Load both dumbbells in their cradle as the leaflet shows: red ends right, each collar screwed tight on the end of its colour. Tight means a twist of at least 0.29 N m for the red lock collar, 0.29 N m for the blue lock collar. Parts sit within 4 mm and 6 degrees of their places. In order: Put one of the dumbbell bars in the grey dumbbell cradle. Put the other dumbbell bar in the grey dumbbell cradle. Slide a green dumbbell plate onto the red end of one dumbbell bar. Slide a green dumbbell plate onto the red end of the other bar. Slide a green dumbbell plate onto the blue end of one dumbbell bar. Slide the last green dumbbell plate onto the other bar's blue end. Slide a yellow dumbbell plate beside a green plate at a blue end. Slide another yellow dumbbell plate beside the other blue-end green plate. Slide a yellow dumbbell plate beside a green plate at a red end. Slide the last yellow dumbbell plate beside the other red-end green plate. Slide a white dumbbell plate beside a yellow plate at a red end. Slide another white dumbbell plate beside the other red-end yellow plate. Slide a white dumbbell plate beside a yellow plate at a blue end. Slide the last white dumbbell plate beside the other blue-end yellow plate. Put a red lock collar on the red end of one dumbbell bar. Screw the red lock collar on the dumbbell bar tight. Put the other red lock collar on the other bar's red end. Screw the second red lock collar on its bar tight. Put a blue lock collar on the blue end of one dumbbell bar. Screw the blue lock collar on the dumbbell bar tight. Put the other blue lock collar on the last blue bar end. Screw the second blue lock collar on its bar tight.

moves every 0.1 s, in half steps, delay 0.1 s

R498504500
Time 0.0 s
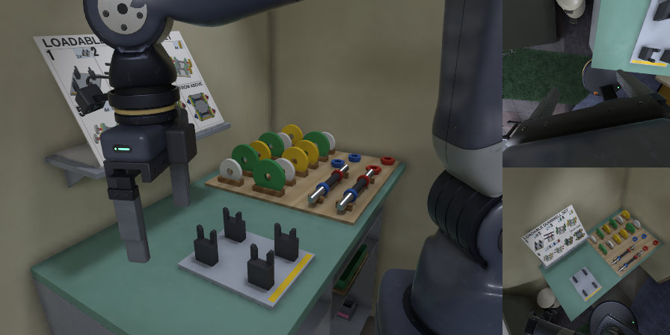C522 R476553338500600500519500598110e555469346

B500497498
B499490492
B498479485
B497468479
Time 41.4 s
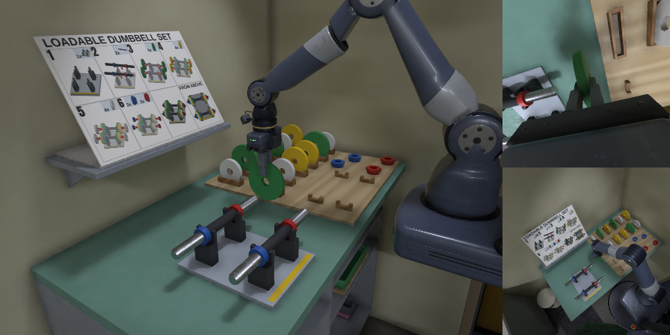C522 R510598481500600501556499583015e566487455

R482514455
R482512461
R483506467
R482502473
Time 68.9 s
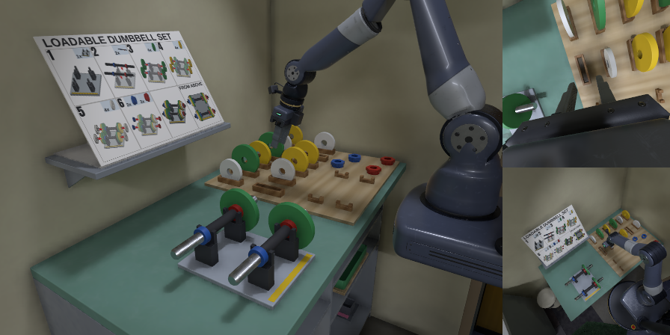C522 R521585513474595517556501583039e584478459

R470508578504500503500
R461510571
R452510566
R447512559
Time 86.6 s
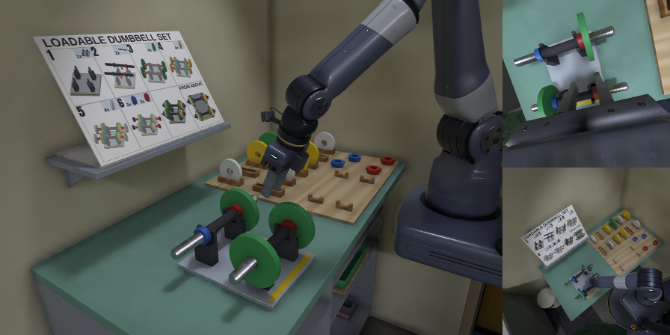C522 R512586431468593521556501583035e585473427

R516500599502500502504
R516498599504500503500
R517498600504502503500
R517500600504502503500
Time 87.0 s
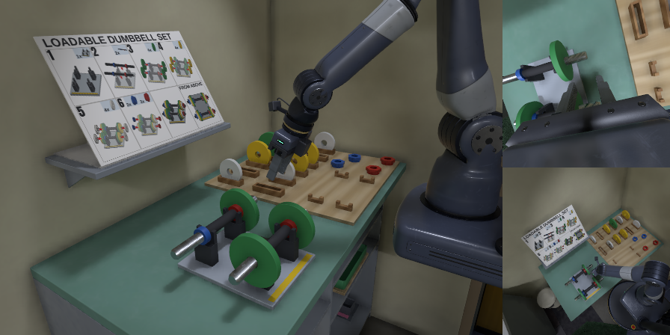C522 R516585453467592521556501583039e589471435

R517500602504500503500
R517500600
R517500600504500503500
R516500599
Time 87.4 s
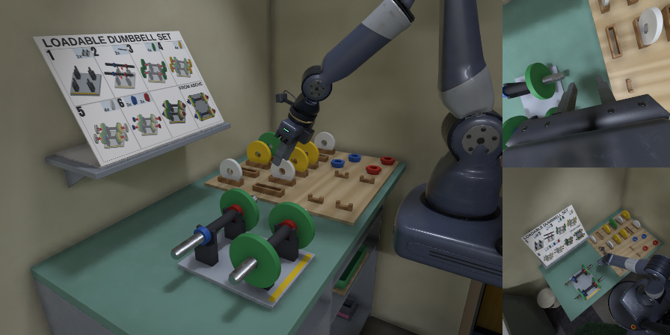C522 R521585475465591523556501583039e591471442

R516500599504500503500
R514500599
R512500597504502501500
R508502592
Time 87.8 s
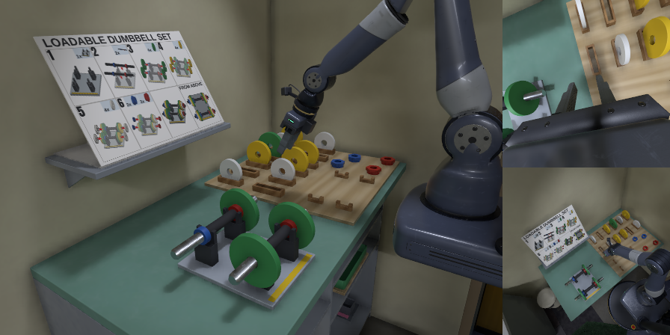C522 R525584497463590524556501583039e592472450

R503504589502500500500
R499506591
R497508590
R495510588
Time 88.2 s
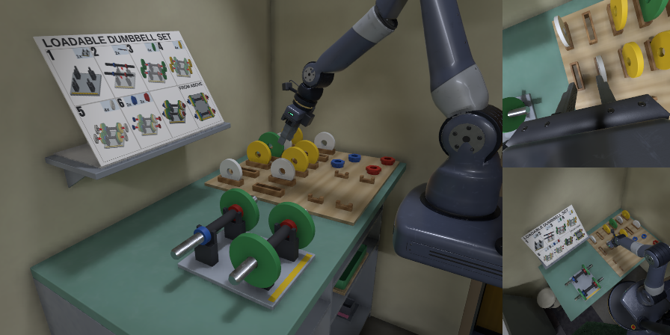C522 R527584517462589525556500583039e590476459

R493510586
R491510586
R491510586
R493510586
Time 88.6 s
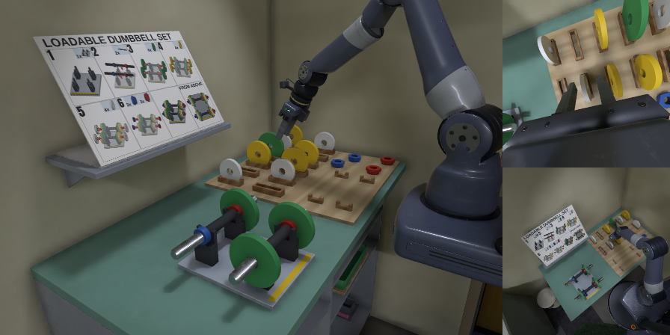C522 R526586537462589525556500583039e586482471

R493508586
R493508588
R491508588
R493508586
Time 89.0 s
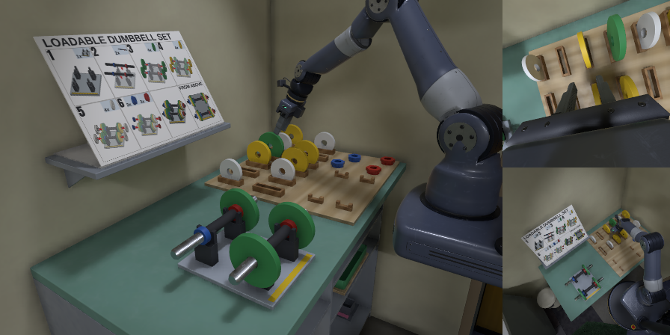C522 R525587556463589525556500583039e584490482

R494508584
R492512580
R489516571
R489522561
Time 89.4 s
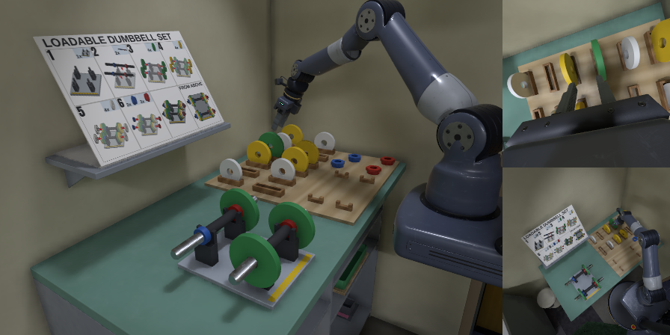C522 R524589574463589525556500583039e582501493

R487524547
R487526530
R487522516
R491518507
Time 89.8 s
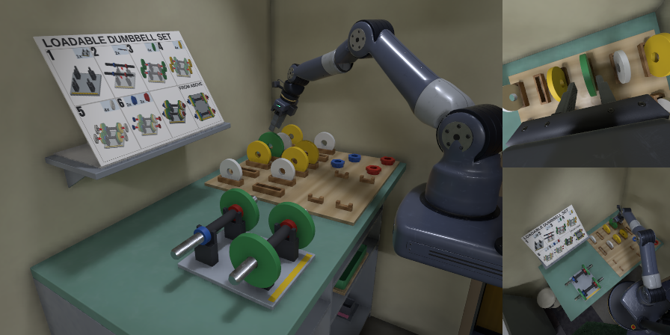C522 R522593584463589525556500583039e580512500

R491512503
hold
hold
hold
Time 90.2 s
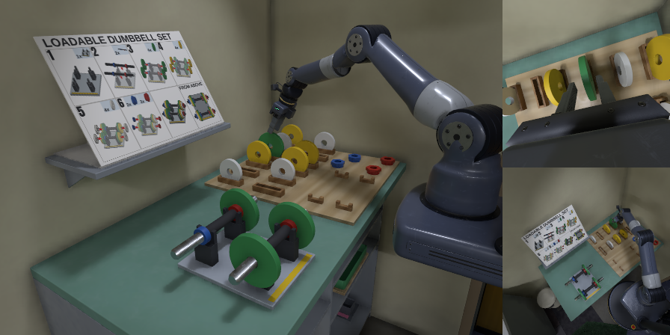C522 R521595586463589525556500583039e579514501

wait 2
R496506501
R496508501500500500503
R493512503
R491514505498502500496
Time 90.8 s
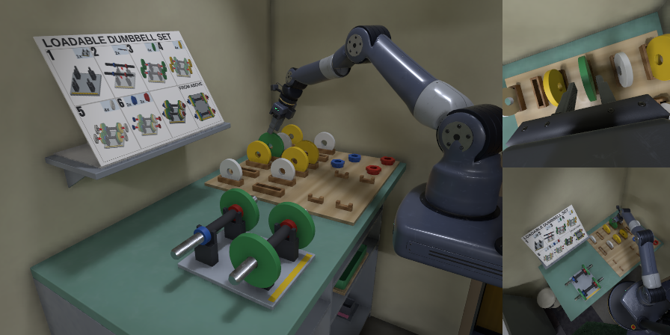C522 R521596586462589525556500583039e579514501

R489518506
R487522506500500500495
R487524506
R487524508
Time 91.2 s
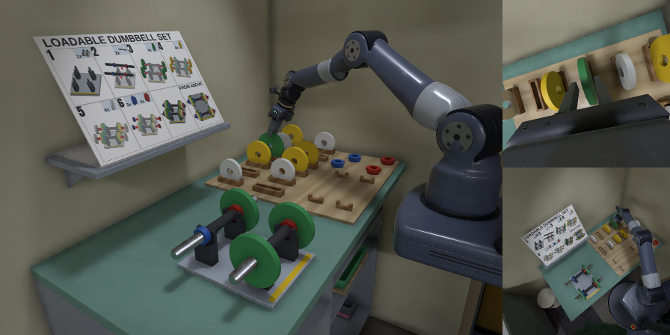C522 R519599587463589525557501582032e578518503

R489522506
R489518504
R491514503
R493510503500500500503
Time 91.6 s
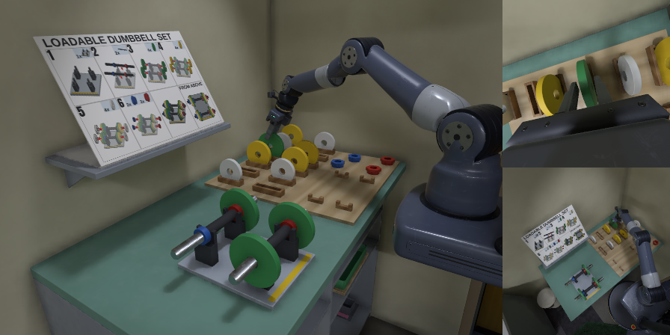C522 R518603588462589525557501583032e576522504

hold
R496504499500500498497
R496504499500500498465
hold
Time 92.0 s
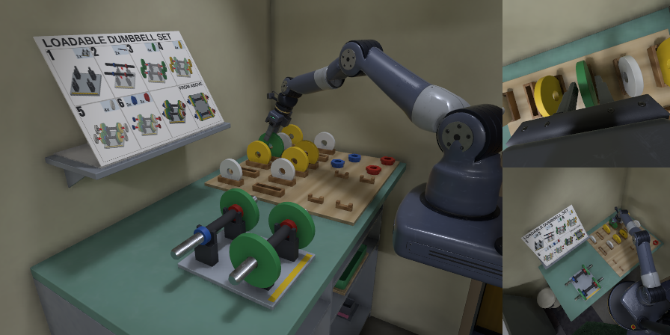C522 R517604589463589525557500582035e576523505

R498504500
hold
hold
hold
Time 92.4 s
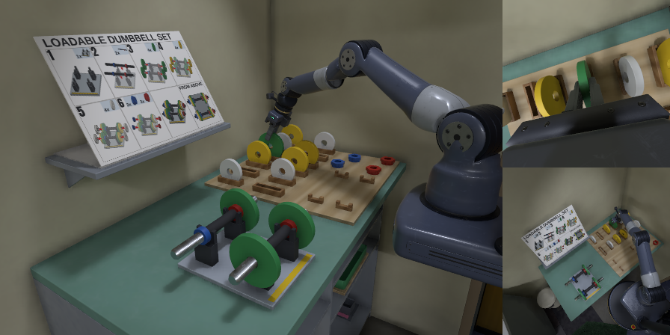C522 R517604588463589525557500582015e576523505

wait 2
R498500500
R498496500
R498488500
R498480500
R498470502
R498462502
R500452498
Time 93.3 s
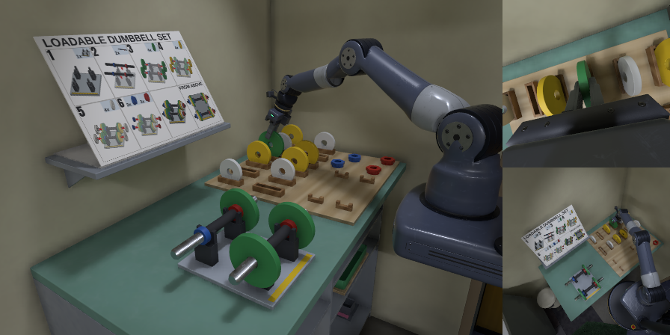C522 R517602588463590525556500583015e576522504

R505448495
R510448489
R514446488
R516438486
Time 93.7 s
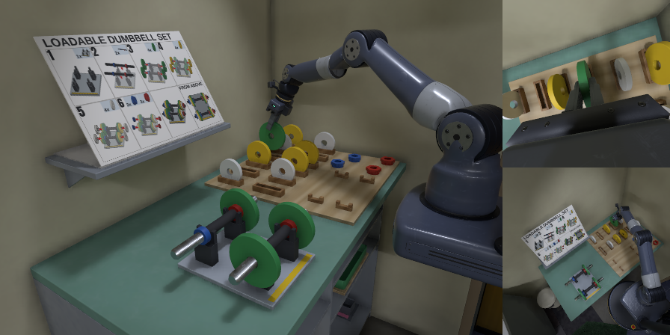C522 R519592587463590525556500583015e578516502

R521436483
R522440473
R523446465
R522454451500502502500
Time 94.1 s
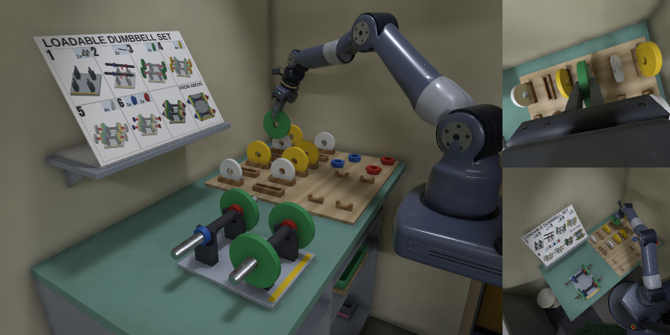C522 R523581584463590525557500583015e582505497

R521464438
R519474424500500500500
R521478416
R520482410
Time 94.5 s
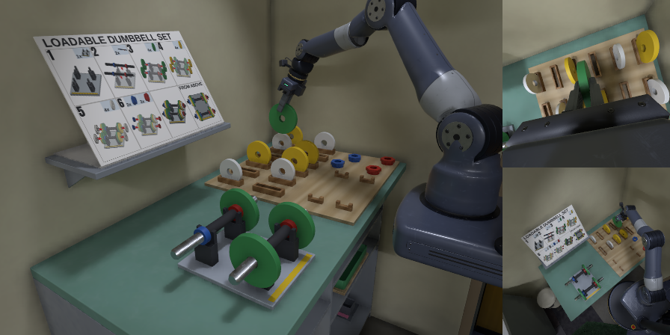C522 R529572571462589526557501582015e587491486

R518482410
R518484408
R518484410
R510486408500500498500
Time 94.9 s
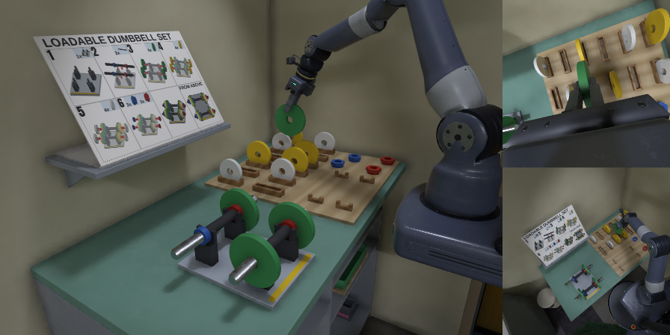C522 R533568551462589526557501582015e593479471

R497488409
R484490407
R471492407
R461496407
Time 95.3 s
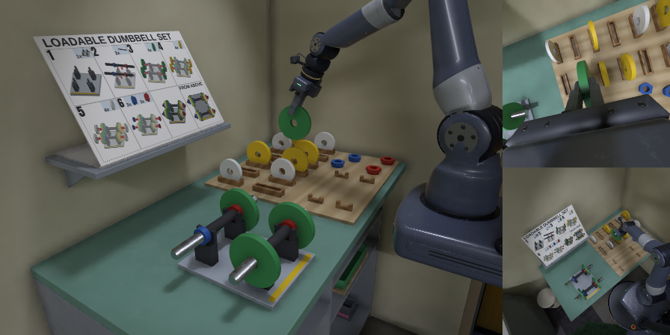C522 R534566531463589526557500582015e598473458

R453498406
R451498406
R450496404
R449496405
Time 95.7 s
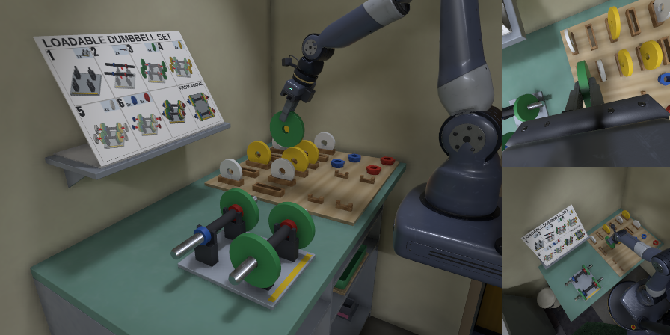C522 R525566511463589526557500582015e598470449

R449496407
R447496407
R447496407
R449496407
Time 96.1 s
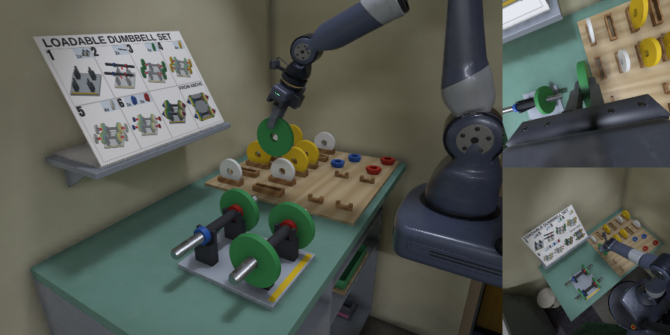C522 R514566490463589526557500582015e596470443

R451496408
R449496407
R447498407500498502500
R447498409
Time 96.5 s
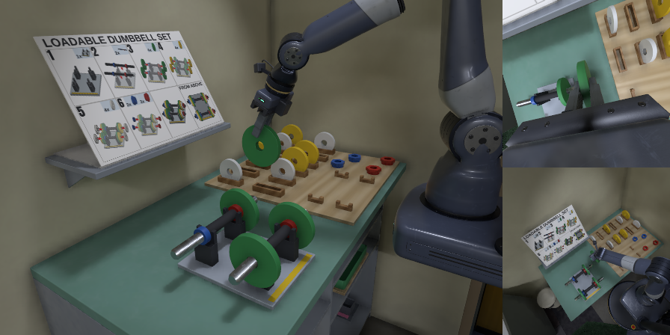C522 R504565470463589526557500582015e592470438

R447498409
R447500411
R447504411
R444504415
